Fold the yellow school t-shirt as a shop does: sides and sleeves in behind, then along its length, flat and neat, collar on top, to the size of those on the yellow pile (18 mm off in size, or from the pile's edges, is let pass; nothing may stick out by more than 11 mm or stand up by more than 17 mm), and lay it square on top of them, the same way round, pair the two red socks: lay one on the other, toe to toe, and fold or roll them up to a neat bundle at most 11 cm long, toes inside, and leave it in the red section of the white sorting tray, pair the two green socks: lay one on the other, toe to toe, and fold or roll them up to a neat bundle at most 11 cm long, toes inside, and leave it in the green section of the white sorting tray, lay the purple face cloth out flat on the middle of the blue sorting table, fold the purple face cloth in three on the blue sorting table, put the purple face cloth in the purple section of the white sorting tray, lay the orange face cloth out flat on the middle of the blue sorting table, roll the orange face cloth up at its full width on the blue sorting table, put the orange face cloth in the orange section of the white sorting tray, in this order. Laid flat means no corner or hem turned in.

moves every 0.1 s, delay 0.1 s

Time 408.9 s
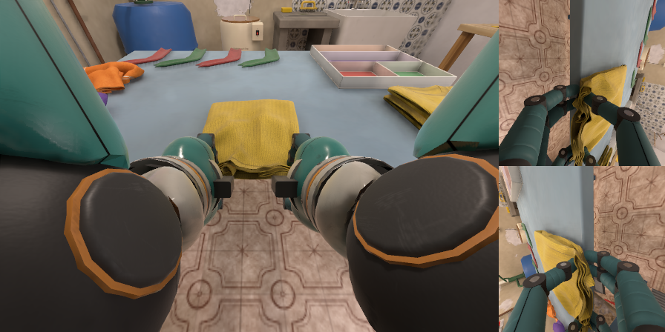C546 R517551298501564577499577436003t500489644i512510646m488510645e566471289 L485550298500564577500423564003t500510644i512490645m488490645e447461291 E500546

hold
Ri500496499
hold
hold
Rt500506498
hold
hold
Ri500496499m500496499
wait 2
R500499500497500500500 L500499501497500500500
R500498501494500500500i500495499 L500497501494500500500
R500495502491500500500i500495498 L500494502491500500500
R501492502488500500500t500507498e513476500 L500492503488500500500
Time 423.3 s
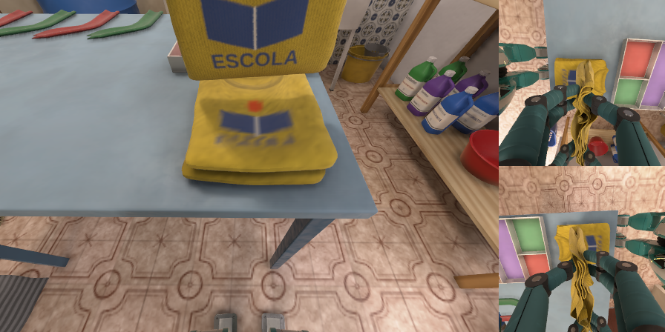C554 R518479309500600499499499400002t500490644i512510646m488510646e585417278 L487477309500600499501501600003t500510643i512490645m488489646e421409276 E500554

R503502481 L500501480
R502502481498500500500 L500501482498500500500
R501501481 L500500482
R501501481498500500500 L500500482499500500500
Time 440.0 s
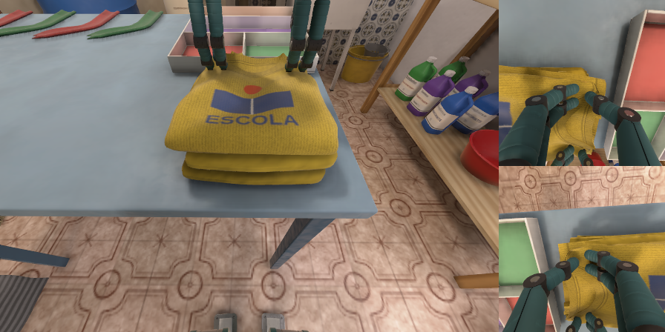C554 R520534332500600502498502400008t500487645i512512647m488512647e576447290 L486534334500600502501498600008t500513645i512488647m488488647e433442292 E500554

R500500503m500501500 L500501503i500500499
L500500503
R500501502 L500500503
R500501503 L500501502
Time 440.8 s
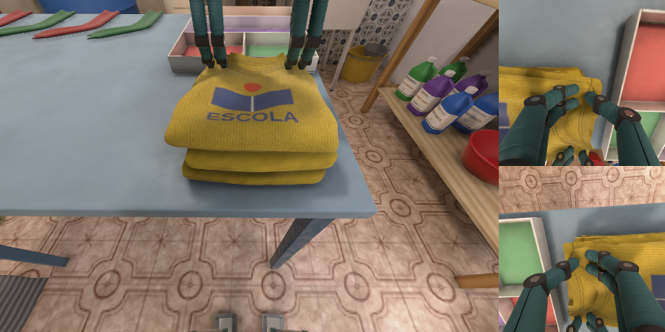C554 R520534334500600502498502400008t500487645i512513646m488513647e575448291 L486534336500600502501498600008t500513645i512488646m488488646e434443292 E500554

R500501502m500499500
Ri500499500 Li500501500
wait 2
R500498501m500499500 L500499501m500501499
R500496501 L500497501
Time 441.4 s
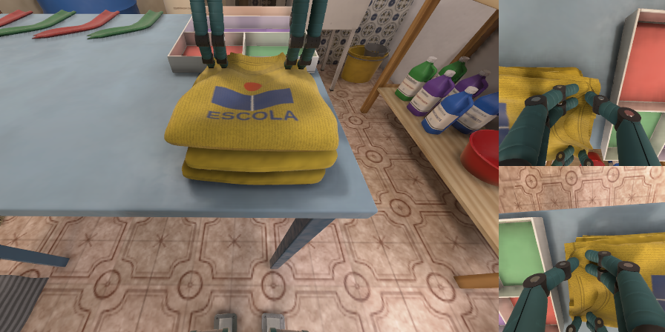C554 R520534334500600502498502400008t500487645i512513646m488512647e575448291 L486534336500600502501498600008t500513645i512487647m488487647e434443292 E500554

R500494501 L500495501m500501499
R500493500t500495500i500503500m500504500 L500494501t500505500i500497500m500496500
R499493500t500489500i500511500m500511500 L500493500t500511500i500490500m500489500
R498493500m500511500 L500493500i500490500
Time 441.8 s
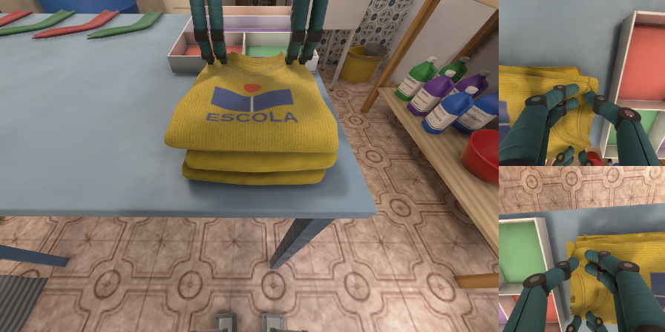C554 R520532335500600502498502400012t500485645i512514646m488513647e575446290 L486532336500600502501498600012t500515645i512486647m488486646e434442292 E500554

R498494501 L500493500
R499495502 L500494500
R499496502 L499496500
R499497502
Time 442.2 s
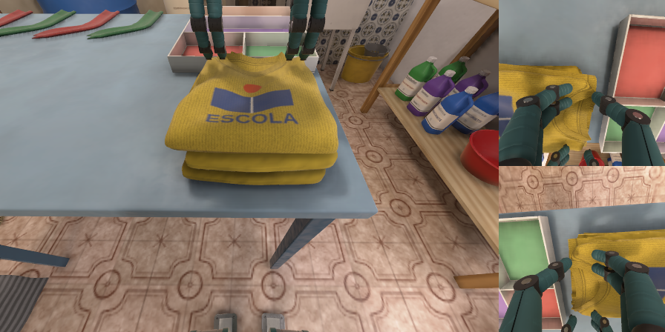C554 R519529335500600502498502400029t500476645i512523646m488523647e574445290 L486529336500600502501498600029t500524645i512478647m488478646e433441291 E500554

hold
R500500500 L500500500
hold
hold
R501501502 L500500502
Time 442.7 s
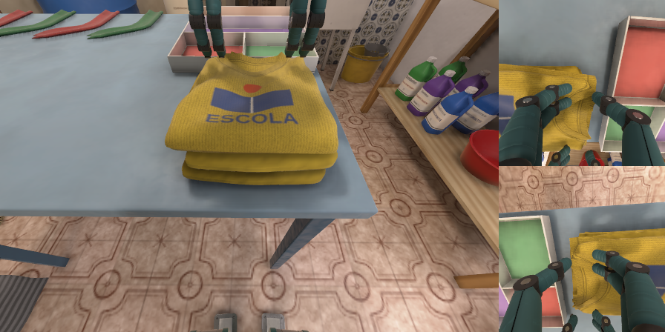C554 R519529335500600502498502400030t500476645i512523646m488523647e574445290 L486529336500600502501498600029t500524645i512478647m488477646e433440291 E500554

R501502505 L500501504
R501503507499499500500 L500502505
R502504508 L500503505499501499500
R502505507499500501500 L500504505
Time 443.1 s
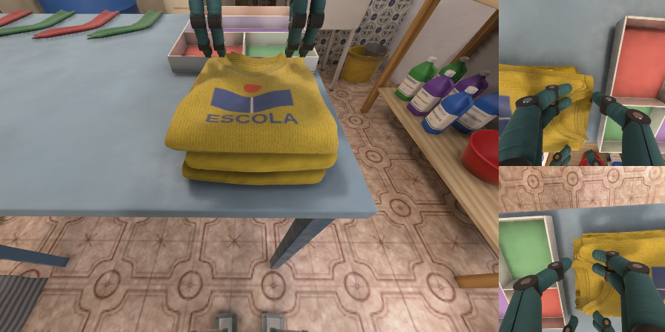C554 R520529338500600501499501400030t500476645i512523646m488523647e573446291 L486530338500600501501499600029t500524645i512478647m488477646e434441292 E500554

R501505506 L500505504499500500500
R500506504499500500500 L500505503
R500506503 L500505502
R500505501 L500505502
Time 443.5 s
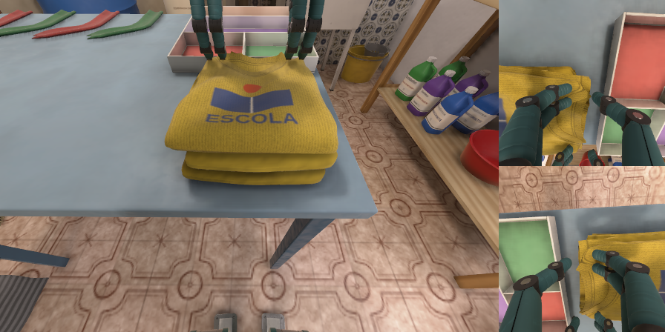C554 R520532340500600500499500400030t500476645i512523646m488523647e571450291 L486532340500600500502500600029t500524645i512478647m488477646e435444292 E500554

R500503500 L501504501
hold
L500501500
hold
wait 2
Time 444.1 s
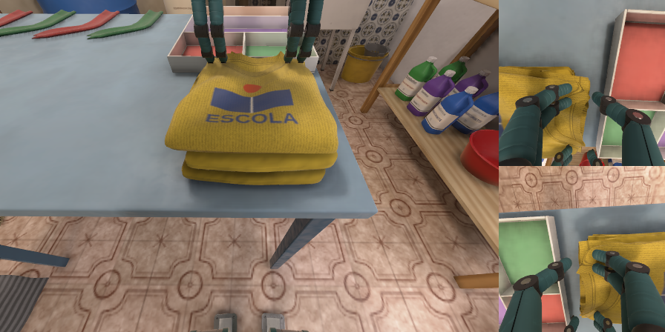C554 R520533340500600500499500400030t500476645i512523646m488523647e571450291 L486533340500600500502500600029t500524645i512478647m488477646e436445292 E500554

hold
R500501500
L500501500
R500502500
L500501500
L500501500
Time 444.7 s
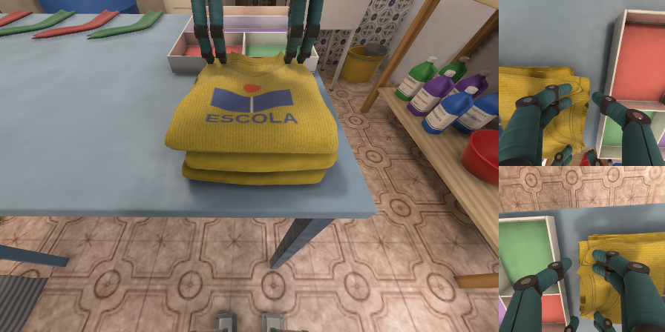C554 R520534340500600500499500400030t500476645i512523646m488523647e571450291 L486533340500600500502500600029t500524645i512478647m488477646e436446292 E500554

R500501501 L500502501
R500501502 L500501502
R500501503 L500501502
R500501503 L500501503
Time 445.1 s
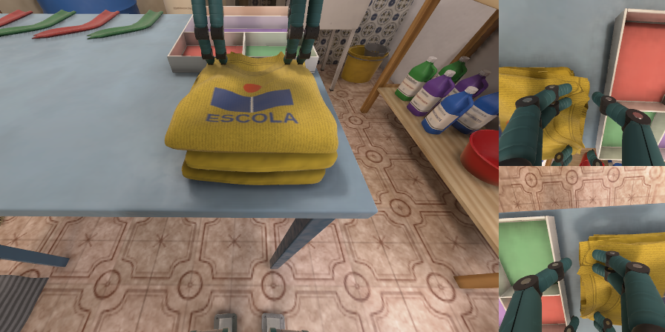C554 R520534340500600500499500400030t500476645i512523646m488523647e571451292 L486534340500600500502500600029t500524645i512477647m488477646e436446292 E500554

R500501502
R500501502 L500501502
R500501502 L500501502
R500501502 L500501503
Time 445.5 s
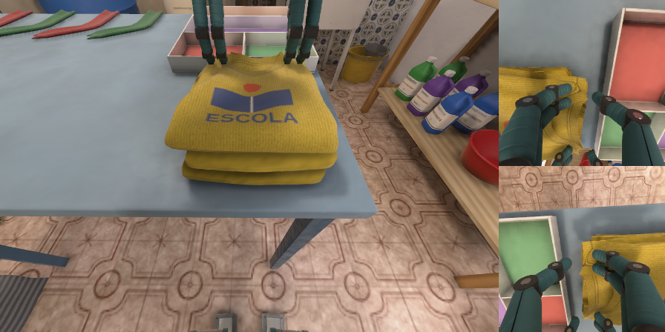C554 R520534341500600500499500400030t500476645i512523646m488523647e570452292 L486534341500600500502500600029t500524645i512477647m488477646e437447293 E500554

R500501503 L500501503
R500501503 L500501502
R500501502 L501501502
R500501502 L501501503
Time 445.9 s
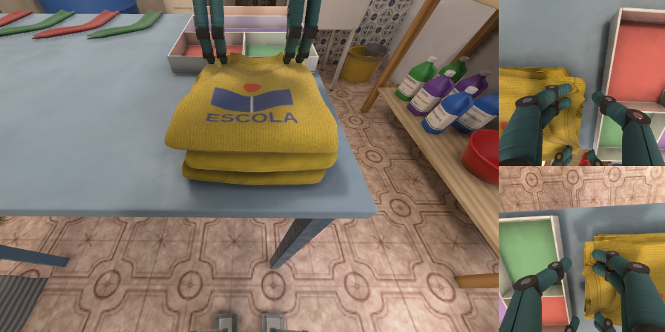C554 R520535343500600500499500400030t500476645i512523646m488523647e569452292 L486534342500600500502500600029t500524645i512477647m488477646e437448293 E500554

R500501503 L500501503
R500501503 L500501503
hold
R500501500 Li500499499
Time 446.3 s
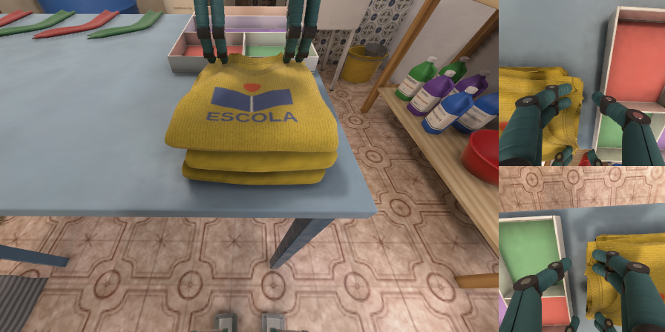C554 R520535344500600500499500400030t500476645i512523646m488523647e569453292 L486535343500600500502500600030t500524645i512477647m488476646e438449293 E500554

R500501500
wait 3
Rm500499499
Li500501501m500502501
hold
Rm500499500
hold
R500499500 L500500500m500502499
R500494499 L500494500
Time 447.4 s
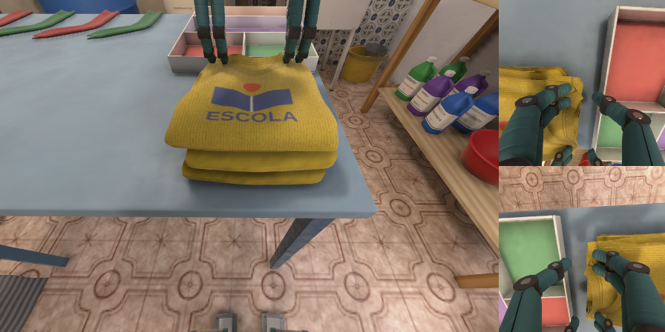C554 R520535343500600500499500400030t500476645i512523646m488523646e569453292 L486535343500600500502500600030t500524645i512477647m488477648e438448293 E500554

R500487498t500504500i500497500m500497500 L500487499t500497500i500505500m500507499
R499482492501500500500t500511500i500489500m500489500 L499482493t500489501i500511500
R498480485t500503499i500498500m500499500 L498483485i500506500
R498482475501500500500t500502500i500499500m500499500 L497485476501500500500t500495500i500506500m500505500
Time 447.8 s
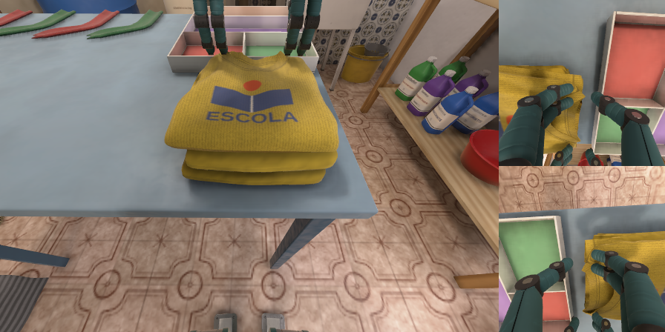C554 R520529341500600501499501400018t500482645i512518646m488517646e572447291 L486529341500600500502500600018t500518646i512483647m488482647e435442292 E500554

R499486467501500500500t500504500i500495500m500496500 L497489468t500497499m500505500
R501492464t500504500i500496500m500496500 L498492465t500497499i500502499m500501500
R501496465500500500500t500504500i500495500m500496500 L499495466500500500500t500494498i500504498m500502499
R501500465t500501500i500499500m500499500 L499498466t500499500i500501500m500502500
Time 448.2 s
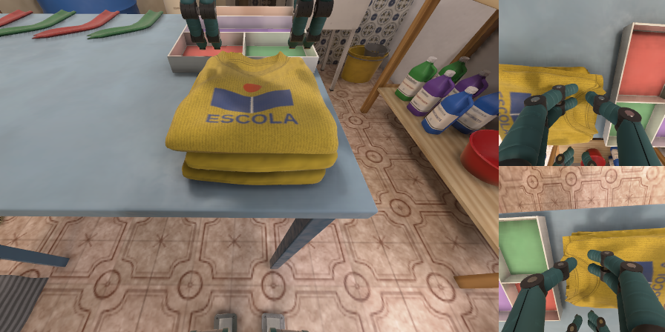C554 R520524327500600502499502400012t500486645i512515646m488515646e580440288 L485525328500600502502498600009t500513645i512487646m488486647e427434289 E500554

R500500465t500504499i500497499m500497499 L499499466t500502500
R499501466t500501500i500499500m500499500 L499500465t500503501
R498501466t500503499i500497499m500497499 L500500465
R500501467t500500501i500500501m500501500e504490496 L500500466e498486494
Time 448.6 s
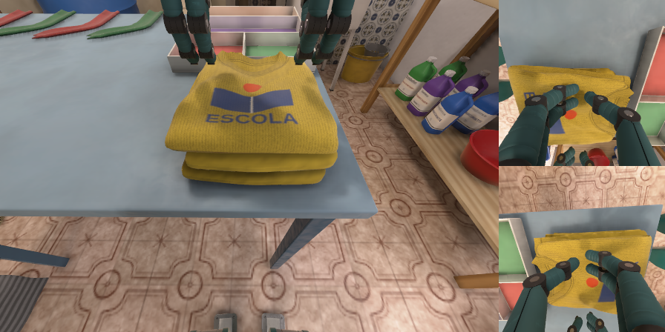C554 R519524312500600502499502400008t500488645i512513646m488513646e584437286 L484524313500600502502498600008t500513645i512488647m488488647e424428286 E500554

R501500468t500503499i500498499m500498499e504490496 L499499467
R501499470500500500500t500499500i500501500m500501500 L500498469
R500500471t500498500i500500501m500500501 L501499471
R500501475t500497501i500501501m500500501 L501500475
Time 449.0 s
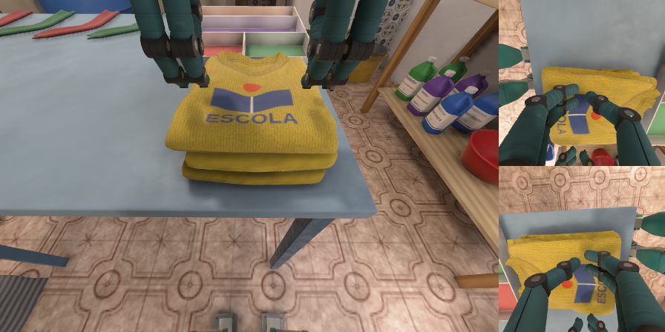C554 R519524299500600503499503400006t500489645i512512646m488512645e586433284 L484524299501600502501498600008t500513645i512488647m488488647e423423284 E500554

R500505480 L500504480
R500509486 L501508486
R500510491 L501510492
R500506496 L501507496
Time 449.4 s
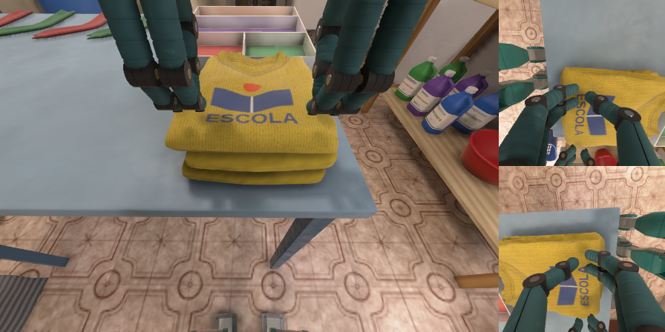C554 R519527291500600503499503400008t500487645i512512647m488512646e586434285 L484526291500600502502498600008t500513645i512488647m488488647e424423285 E500554

R500502499
hold
hold
R500501500 L499502500
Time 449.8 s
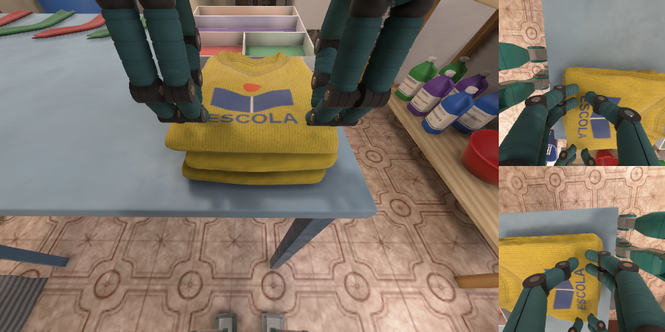C554 R519528290500600502499502400008t500487645i512512647m488512646e586435285 L485527291500600502502498600008t500513645i512488647m488488647e425423285 E500554

R499502500 L499504501
R499503500 L499505501
R500504500 L500505501
R500505499 L500505500
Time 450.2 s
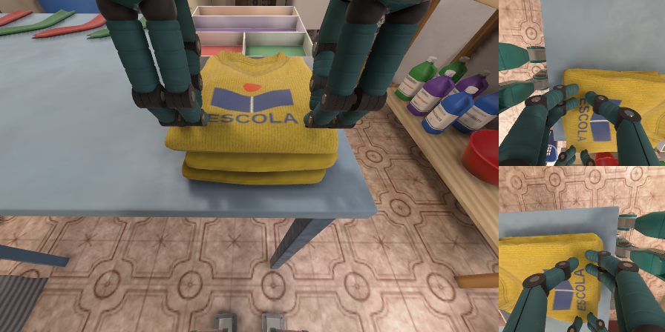C554 R519529290500600502499502400008t500487645i512512647m488512646e585435285 L484529291500600502502498600008t500513645i512488647m488488647e425425285 E500554

R499506499 L500505499500500501500
R499505499 L500506499
R499504500 L501506499
R500504500 L501505499
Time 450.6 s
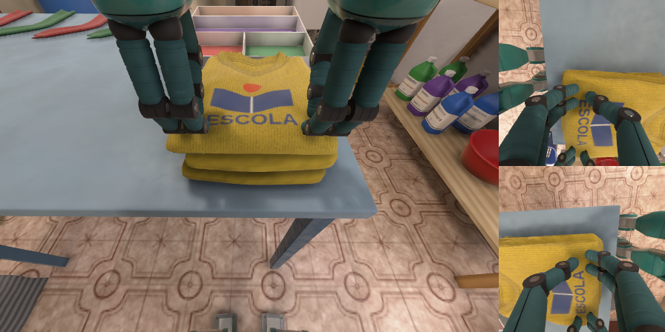C554 R519531290500600502499502400008t500487645i512512647m488512646e584437286 L484531291499600502502498600008t500513645i512488647m488488647e426426286 E500554

R500504499 L500504499
R500503499 L500503500
R500502500 L500503500
hold
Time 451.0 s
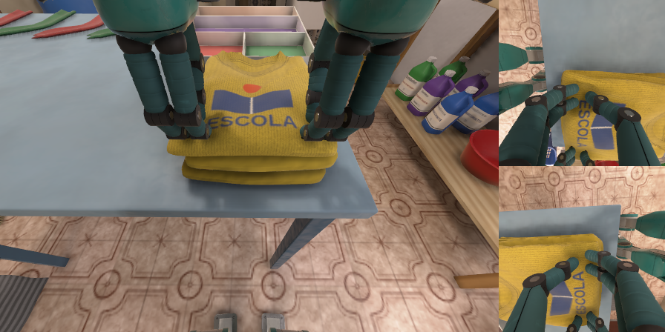C554 R519532290500600502499502400008t500487645i512512647m488512646e584438286 L484533291500600502502498600008t500513645i512488647m488488647e427427287 E500554

hold
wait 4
R500501500
R500502500 L500501500
R500502500 L500502500m500499500
